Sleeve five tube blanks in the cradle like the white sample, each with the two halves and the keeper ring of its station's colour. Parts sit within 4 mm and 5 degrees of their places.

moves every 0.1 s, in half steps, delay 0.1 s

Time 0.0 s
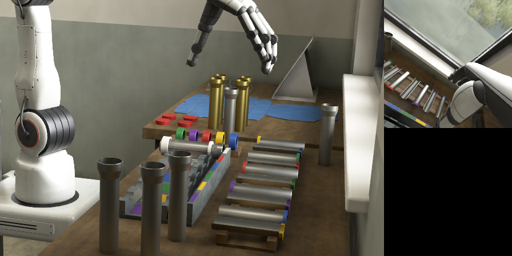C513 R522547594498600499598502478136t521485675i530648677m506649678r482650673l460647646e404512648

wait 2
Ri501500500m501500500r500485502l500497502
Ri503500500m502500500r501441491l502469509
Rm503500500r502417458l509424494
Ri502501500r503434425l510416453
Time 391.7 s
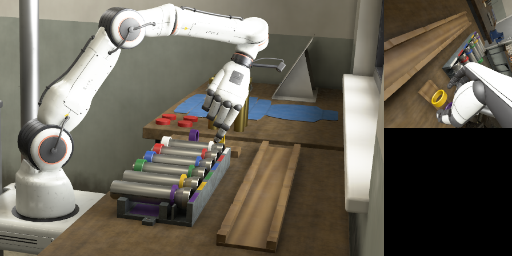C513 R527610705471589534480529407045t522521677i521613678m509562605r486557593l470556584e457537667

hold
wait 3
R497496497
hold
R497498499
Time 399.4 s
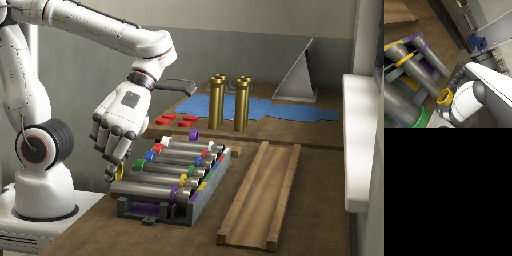C513 R460613602471594518479513403030t521532677i521601678m509564589r486561580l469559572e383526650

hold
hold
R500498500
hold
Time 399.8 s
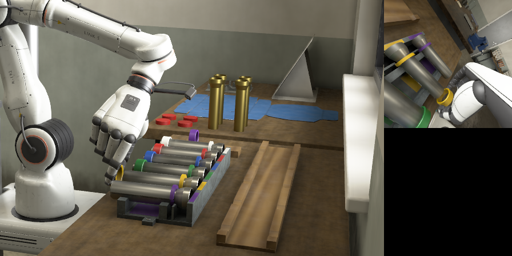C513 R460614602472594518479512403030t521532677i521601678m509564589r486561580l469559572e383526650

hold
hold
R502500499
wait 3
R500500500
R502502499
R504504498
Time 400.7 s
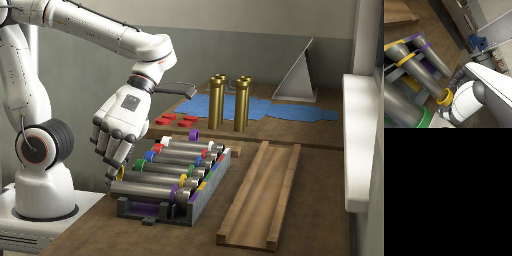C513 R460614602472594518479512403030t521532677i521601678m509564589r486561580l469559572e383526650

R504506498499500498500
R504504498
R505504497498500496500
R507502497
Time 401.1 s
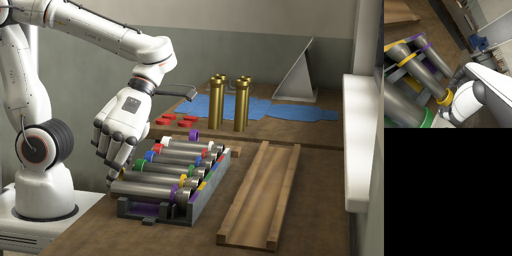C513 R461615602472595518479512403030t521532677i521601678m509564589r486561580l469559572e384526650

R507500497
R505498497
R504498498
hold
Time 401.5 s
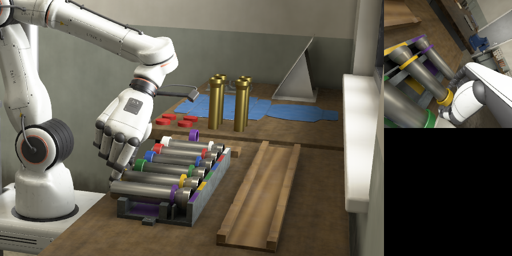C513 R462615601473595517480512403030t521532677i521601678m509564589r486561580l469559572e385526650

R502500499
hold
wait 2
R500498500
R502496499
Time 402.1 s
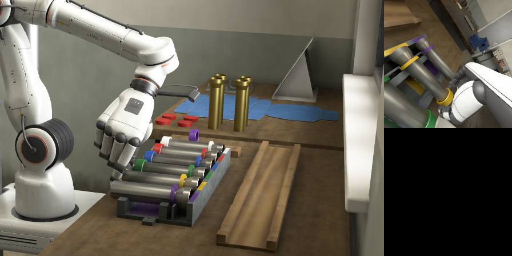C513 R463616601473595517480512403030t521532677i521601678m509564589r486561580l469559572e385525650

Rt499512498i502487497
R504498498
hold
hold
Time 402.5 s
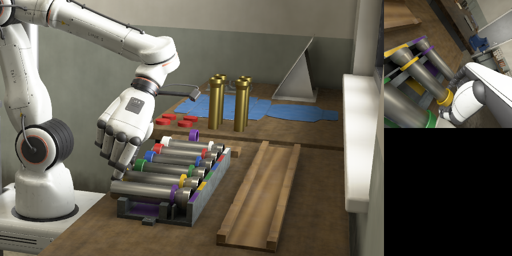C513 R463615601473595517480512403030t520531677i522601678m509564589r486561580l469559572e385525650

Rt502513498
hold
hold
R500500500502502499500
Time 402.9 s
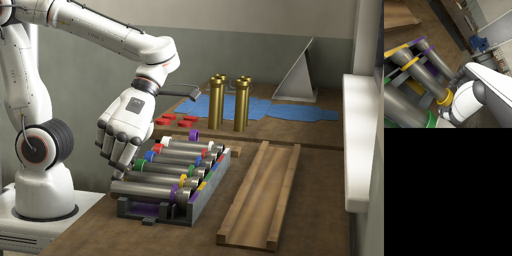C513 R463615601473595517480512403030t520531677i522601678m509564589r486561580l469559572e385525650

R500500500502506499500
R502500499500508500500
R504500500
R506498499
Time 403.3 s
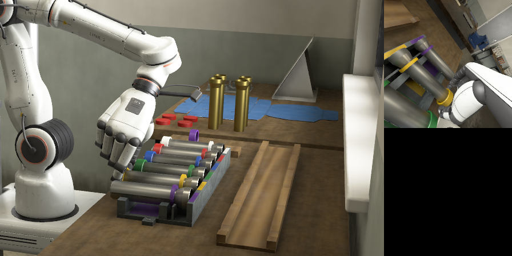C513 R464615601474595519475512404030t520531677i522601678m509564589r486561580l469559572e387525649

R505498497
R505498497
R505498497
hold
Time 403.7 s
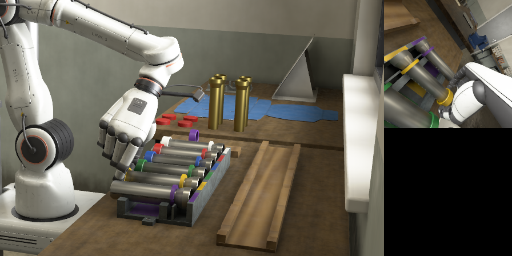C513 R465615601474595519476512404030t520531677i522601678m509564589r486561580l469559572e388524649

R502498499
hold
hold
hold
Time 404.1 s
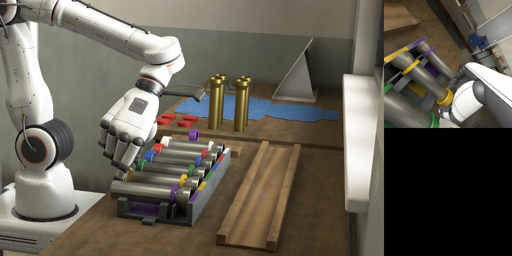C513 R465615601474595519476512404030t520531677i522601678m509564589r486561580l469559572e389524649

R501500497
R503500497
R505500497
R506500499
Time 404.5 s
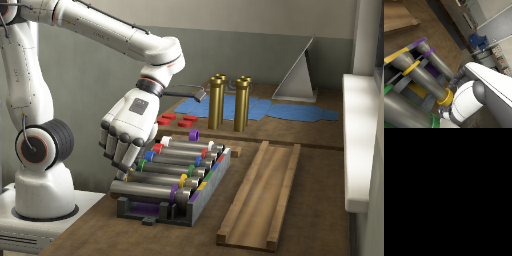C513 R466615601474595519476512404030t520531677i522601678m509564589r486561580l469559572e389524649

R506500499
R507498497
R507498497
R505498497
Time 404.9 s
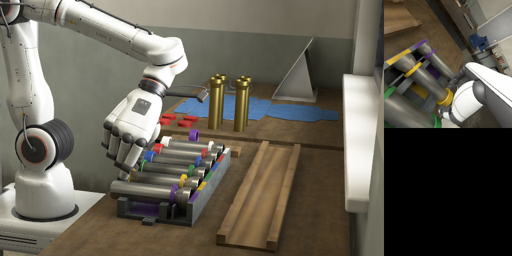C513 R468615600474595519476512404030t520531677i522601678m509564589r486561580l469559572e391524648

hold
Rt502513498
R499500498
hold
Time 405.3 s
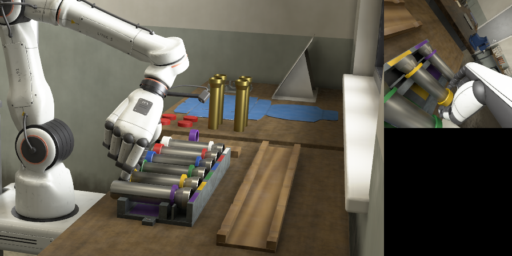C513 R468615600474595519476512404030t521531677i522601678m509564589r486561580l469559572e391524648

hold
R502500499
R505500497
R504502498
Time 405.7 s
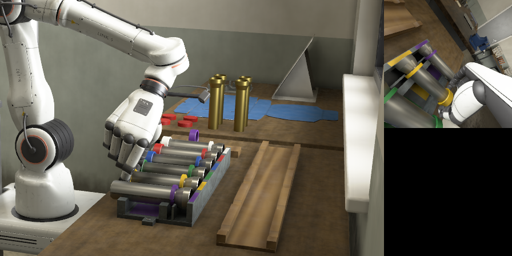C513 R468615600474595519476512404030t520531677i522601678m509564589r486561580l469559572e392523648

R502504499
R502502499504500498500
R500500500500500500500
hold
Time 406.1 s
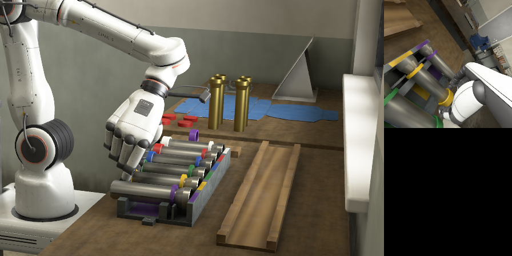C513 R468616600474595519476513404030t520531677i522601678m509564589r486561580l469559572e392523648

hold
Rt504513497i501488498
hold
hold
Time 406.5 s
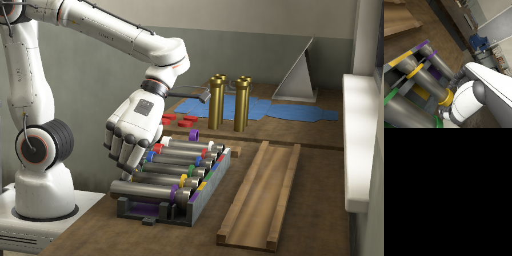C513 R468616600474595519476512404030t520531676i521601678m509564589r486561580l469559572e392523648

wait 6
Rt502507499i501494499
Rt500501500i500499500
Rt500499500i500501500
Rt500499500i500502500
Rt500498500i500502500
Rt501498500i500502500
Rt501498500
Ri500502500m500499505r500498503l500499502
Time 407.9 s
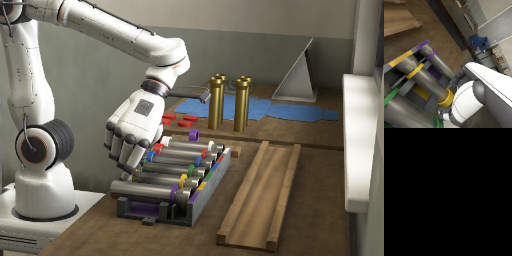C513 R469616600474595519476512404035t521528676i521604678m509564589r486561580l469559572e392523648

Rm500499508r500496504l500500504
Rm500499507r500497504l500500504
Rr500499503l500499502
Rl500499501
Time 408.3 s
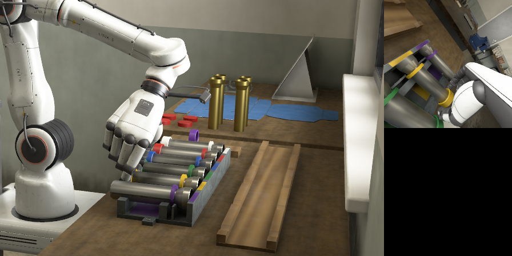C513 R469616600474595519476512404035t521527676i521605678m509563597r486557585l469558577e392523648

Rr500501502l501499501
R499498498l501499501
R499492498l501499501
R499488498i500502500
R499486498i500501500m500500501r500500501l500499502
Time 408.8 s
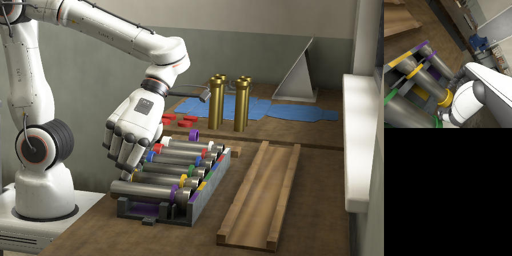C513 R468614600474595518476512404036t521527676i521606678m509563597r486558586l469557578e392523648

R500480500m500499504r500500503l500500502
R502470499m500499506l500500502
R502474499m500500505r500500503l500500502
Rm500500504r499500503l500500502
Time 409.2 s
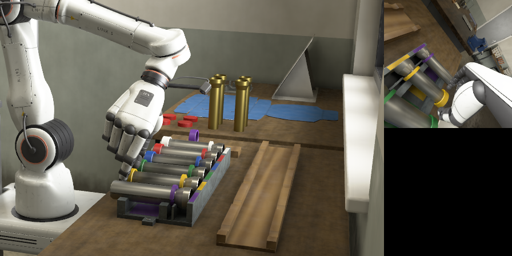C513 R469609600475595518476512404036t521527676i521606678m509562603r486558590l469556581e391524649

R502498499r499500503l500500502
Rr500500503l501500502
Rr500499502
R500496500t500494500i500505500l501499501
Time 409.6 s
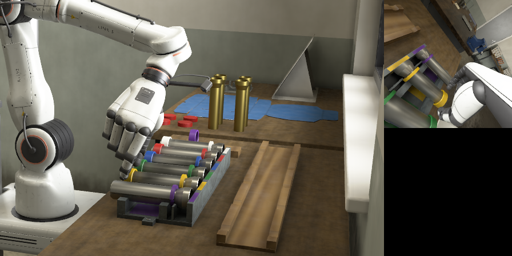C513 R469609600474595519476512404036t521527676i521607678m509561605r486557593l470556583e391524648

R501486502i500506500l500499501
R503474503
R507464506
R513460518
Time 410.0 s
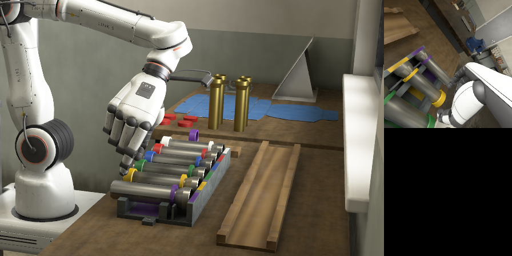C513 R470604600475595518476512404044t521521676i521612678m509561605r486557594l469555584e391524648

R518464538503500501500
R522476558
R525490572505498502500
R525498579507498501500
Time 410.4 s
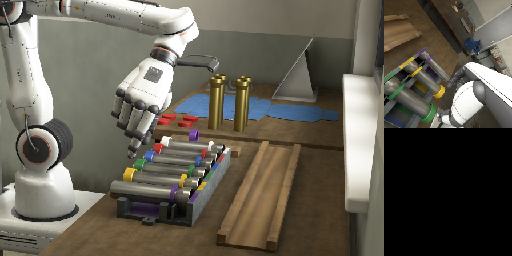C513 R474598612474595519476513404044t521521676i521612678m509561605r486557594l469555584e392523645

R528498580509498500500
R527500578
R526498580507500501500
R524498581509500500500
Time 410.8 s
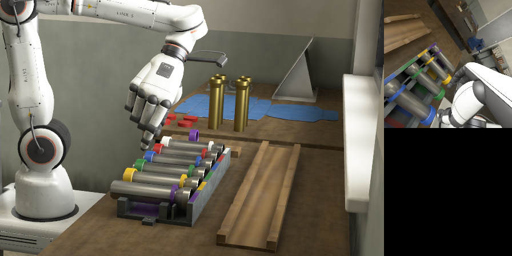C513 R480598630473594521477515404044t521521676i521612678m509561605r486557594l469555584e398522642

R523500579
R521500579509500500500
R522500580509500500500
R522498580509500500500
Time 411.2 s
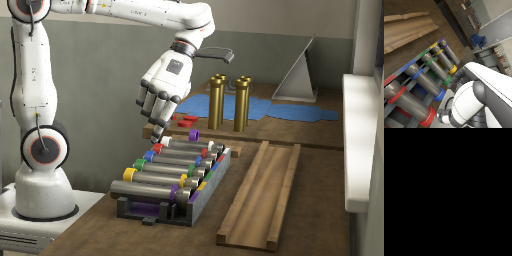C513 R485598647473593525477519404044t521521676i521612678m509561605r486557594l469555584e406521641

R522498582509498500500
R522498582
R523498579506500499500
R524498577508500498500
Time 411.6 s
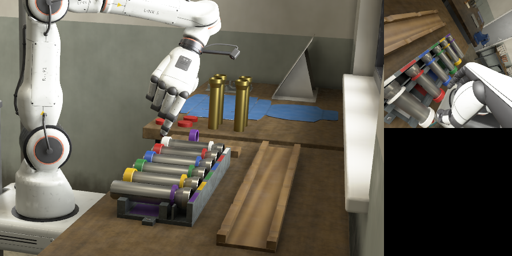C513 R490597666472592527478522405044t521521676i521612678m509561605r486557594l469555584e415521644

R525498579509500500500
R526498580509500500500
R529498577508500498500
R527498578508500498500
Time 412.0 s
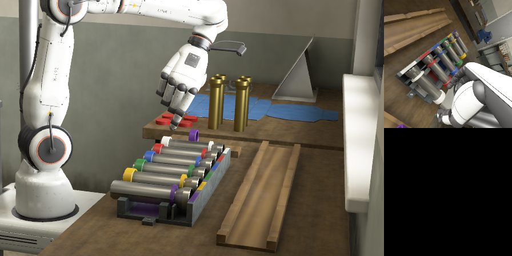C513 R497597683472591531479525406044t521521676i521612678m509561605r486557594l469555584e425522650

R525498579507500501500
R525500579507498501500
R529502577
R528514566506500499500
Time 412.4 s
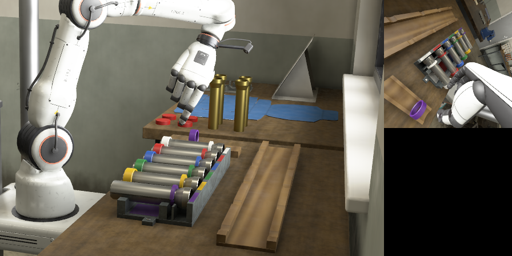C513 R503597701471590533480528406044t521521676i521612678m509561605r486557594l469555584e436526658

R524534548
R518546534
R509548520
R503540507
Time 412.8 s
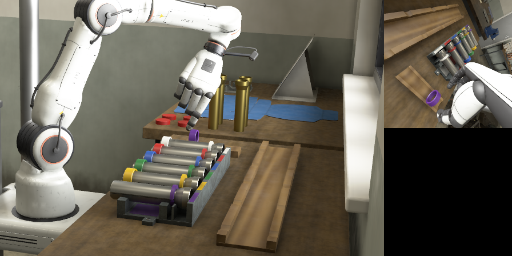C513 R507606709470589534480529406044t521521676i521612678m509561605r486557594l469555584e443529663

R501530502
R500518500
R499508498
hold
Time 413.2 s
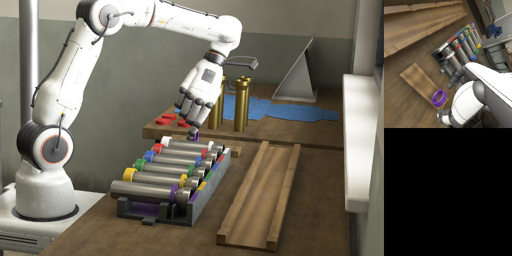C513 R507611710471589535480530407044t521521676i521612678m509561605r486557594l469555584e443529664

hold
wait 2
R497498499
R497498497
hold
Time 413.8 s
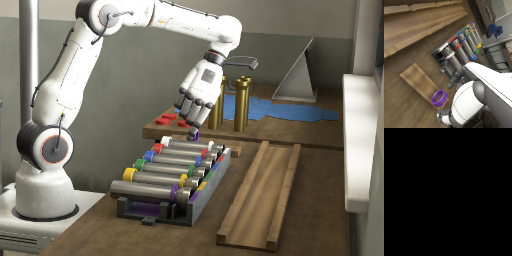C513 R507611710471589535480530407044t521521676i521612678m509561605r486557594l469555584e443529663

hold
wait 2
R498502501
R498504501
R500508500
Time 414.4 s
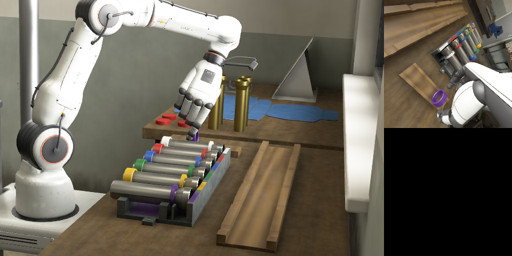C513 R507611710471589535479530407044t521521676i521612678m509561605r486557594l469555584e443529664

R503508501
R501510502
R501508502
R500510500
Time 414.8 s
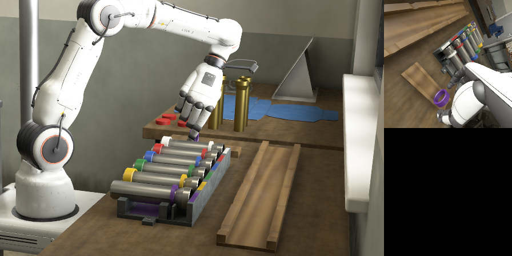C513 R507614710471589535480530407044t521521676i521612678m509561605r486557594l469555584e444529664

R499510498
R499510498
R499508498
R500506500
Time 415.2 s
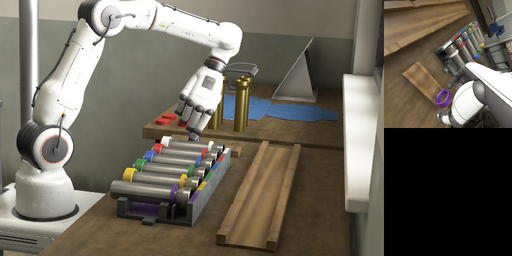C513 R508616711471589535479530407044t521521676i521612678m509561605r486557594l469555584e444530664

R498504501
R498502501
hold
hold
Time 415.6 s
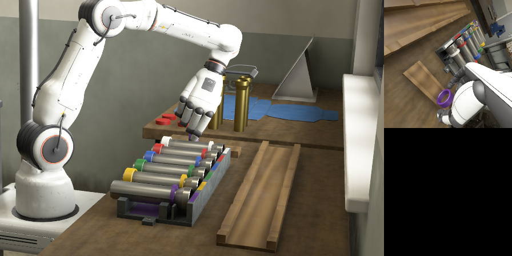C513 R508617711471589535480530407044t521521676i521612678m509561605r486557594l469555584e444530665

Rt500505500i500497500
Rt500507500i500495500
R499500498i500495500
Rt500504500i500495500
Rt500504500i500495500
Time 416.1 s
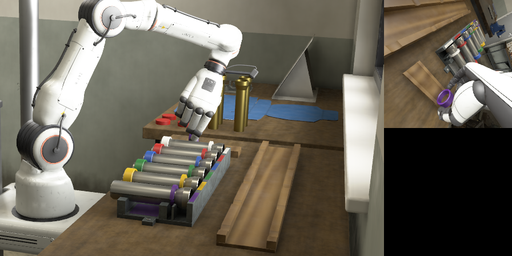C513 R508617711471589535479530407035t521528676i521607678m509561605r486557594l469555584e444530665

Ri500495500
Rt500504500i500495500
Rt500499500i500495500
Rt500502500i500498500
Rt501507499i501494499m500500497r500501497l501500498
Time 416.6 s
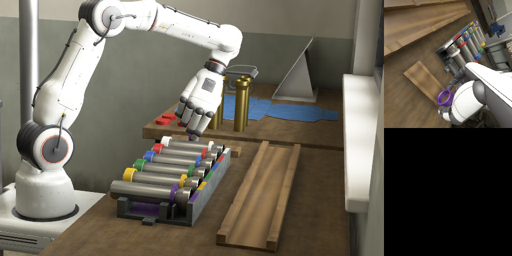C513 R508617711471589535479530407031t521530677i521602678m509561605r486557594l469555584e444530665

Rt501512498i501490498m500499495r500500496l501501496
Rt501512498i501489498r500500496
Rt501513498i501488498m500500495r500500496l501501496
Rm500500495r500500496l501501497
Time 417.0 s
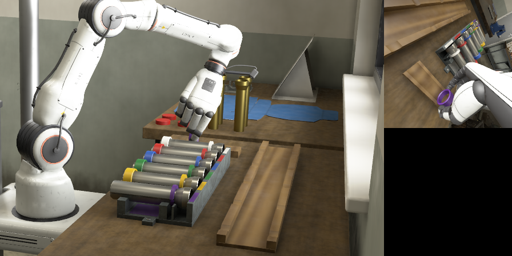C513 R508617711471589535479530407028t521532676i522602678m509561599r486557589l470557580e444530665

Ri501488498m500500496r500501496l501501497
Rm500500496r500501496l500501497
Rm500500496r500501496l500501497
R497496499
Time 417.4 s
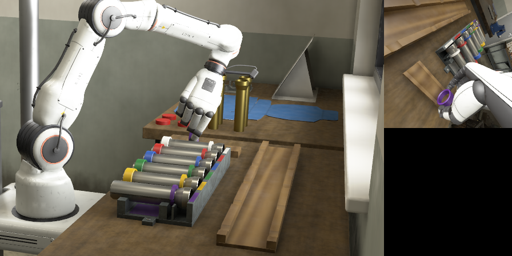C513 R508617711471589535480530407028t521532677i521601678m509561593r486558584l470558575e444530665

R497488497m500501497r500501497l500501497
R498476496
R497460495m500502498r500502498l500501498
R496450495
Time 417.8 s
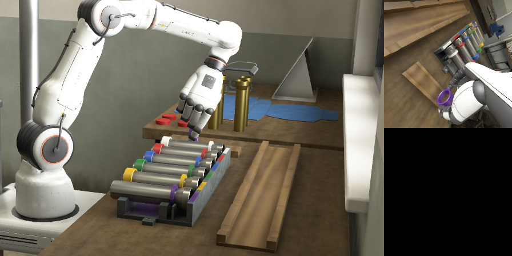C513 R508612710471589535480530407029t521532677i521602678m509562590r486559581l469559572e443529664

R497436493m500502499r499502499
R496430486500500500500
R486446460
R474468435498500501500
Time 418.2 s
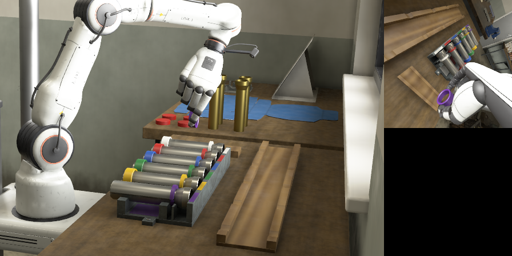C513 R506599706472589535480530407030t521532677i521602678m509564589r486561580l469560572e440527661

R468482420496500502500
R465492419
R463496420494500501500
R462496418
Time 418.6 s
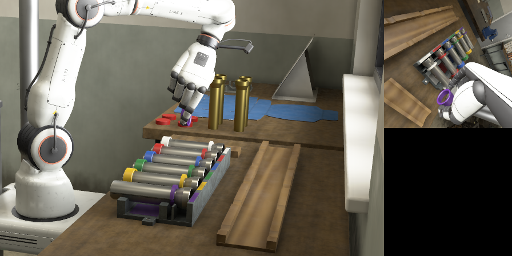C513 R499597689472590534479529407030t521532677i521602678m509564589r486561580l469560572e429523652

R462498418494498501500
R464502417494498501500
R464502417495500503500
R464500417493500503500
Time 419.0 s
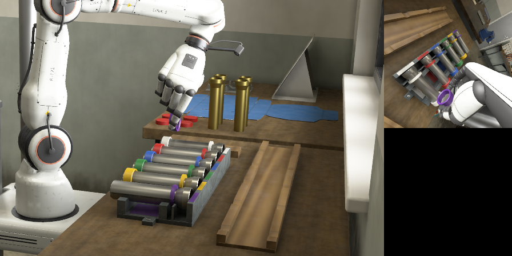C513 R491597672472591532479527406030t521532677i521602678m509564589r486561580l469560572e417521645

R465500419
R465502419494500501500
R468502422494500501500
R469500424492498502500
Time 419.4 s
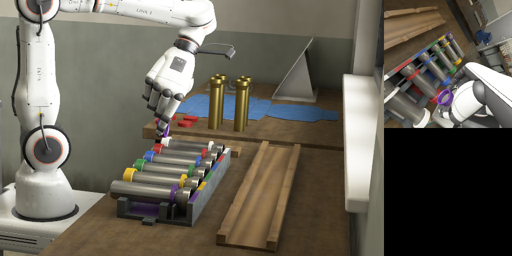C513 R484597654472591530479524405030t521532677i521602678m509564589r486561580l469560572e406521641

R468500422
R468500420494500501500
R468500420494500501500
R468502422492500502500
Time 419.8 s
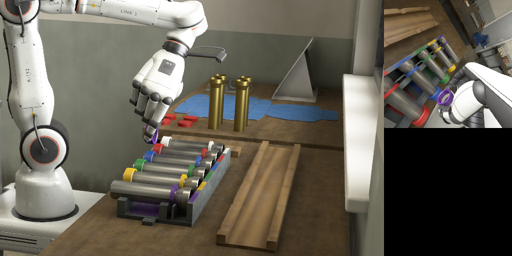C513 R477597637472592527479522405030t521532677i521602678m509564589r486561580l469560572e395523641

R469502419
R468502416494498501500
R468500416492498502500
R468498420492500502500
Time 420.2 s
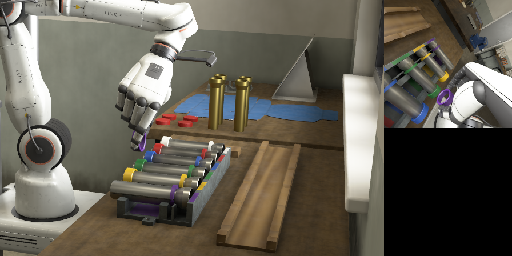C513 R470598619472593525479519404030t521532677i521602678m509564589r486561580l469560572e388524644

R466496421
R465496419494500501500
R466496417492500502500
R468498420492498502500
